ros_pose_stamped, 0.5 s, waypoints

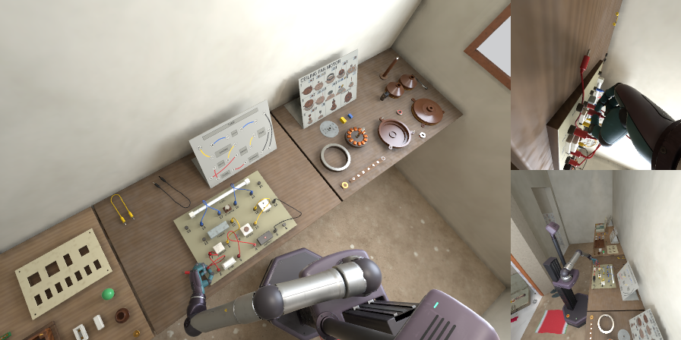R 278 506 57, 45 -77 -44, 86 51 0, 0, tips 18 35 106, 19 56 108, 7 45 63, -10 43 56, -22 42 51. Base. Camera 162 458 1323, 35 -21 -91, -32 -94 9
pose: {position: {x: 0.2779, y: 0.5057, z: 0.0567}, orientation: {x: 0.422, y: 0.736, z: -0.263, w: 0.459}}
gripper: {position: 0.0001}
thumb: {thumb_x: 0.0180, thumb_y: 0.0355, thumb_z: 0.1064}
index: {index_x: 0.0186, index_y: 0.0559, index_z: 0.1078}
middle: {middle_x: 0.0066, middle_y: 0.0451, middle_z: 0.0628}
ring: {ring_x: -0.0101, ring_y: 0.0434, ring_z: 0.0558}
little: {little_x: -0.0218, little_y: 0.0420, little_z: 0.0511}
base: {forward: 0.0000, left: 0.0000, turn_left: 0.000}

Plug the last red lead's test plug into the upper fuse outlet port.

pose: {position: {x: 0.2780, y: 0.5053, z: 0.0549}, orientation: {x: 0.422, y: 0.736, z: -0.263, w: 0.459}}
gripper: {position: 0.0000}
thumb: {thumb_x: 0.0199, thumb_y: 0.0455, thumb_z: 0.1013}
index: {index_x: 0.0206, index_y: 0.0459, index_z: 0.1007}
middle: {middle_x: 0.0066, middle_y: 0.0441, middle_z: 0.0636}
ring: {ring_x: -0.0103, ring_y: 0.0428, ring_z: 0.0563}
little: {little_x: -0.0214, little_y: 0.0420, little_z: 0.0512}
base: {forward: -0.0001, left: 0.0003, turn_left: 0.000}
